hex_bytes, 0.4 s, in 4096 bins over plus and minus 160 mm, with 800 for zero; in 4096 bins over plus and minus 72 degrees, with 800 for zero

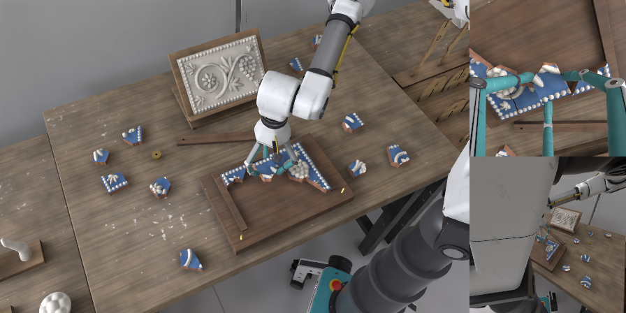R 90 915 564, 0 100 0, -90 0 44, 51, tips 0 -31 199, 28 16 199, -28 17 199. Base. Camera 997, 0 84 55, 100 0 0

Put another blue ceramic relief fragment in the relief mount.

82180A813800800800CB48008008008008008007F37EF7F3800800800
